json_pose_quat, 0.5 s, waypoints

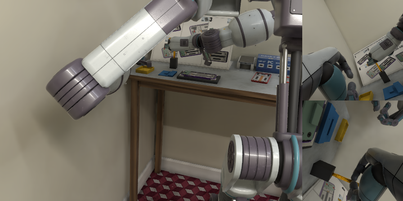R 694 361 937, 94 29 -19, -29 96 2, 0, tips 24 45 133, 28 67 135, 9 56 78. L 496 475 919, 79 -10 -60, -61 0 -80, 3, tips 24 -41 133, 27 -75 135, 9 -54 93. Base. Camera -870 237 1254, 92 13 -37, 16 -99 3
{"right": {"position": [0.694, 0.361, 0.937], "rotation": [0.626, -0.108, 0.765, 0.103], "gripper": 0.000, "thumb": [0.024, 0.045, 0.133], "index": [0.028, 0.067, 0.135], "middle": [0.009, 0.056, 0.078]}, "left": {"position": [0.496, 0.475, 0.919], "rotation": [0.282, -0.618, 0.647, -0.345], "gripper": 0.003, "thumb": [0.024, -0.041, 0.133], "index": [0.027, -0.075, 0.135], "middle": [0.009, -0.054, 0.093]}, "base": [0.000, 0.000, 0.000]}

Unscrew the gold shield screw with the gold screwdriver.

{"right": {"position": [0.694, 0.361, 0.936], "thumb": [0.025, 0.051, 0.131], "index": [0.029, 0.062, 0.133]}, "left": {"thumb": [0.024, -0.042, 0.132], "middle": [0.009, -0.054, 0.092]}}
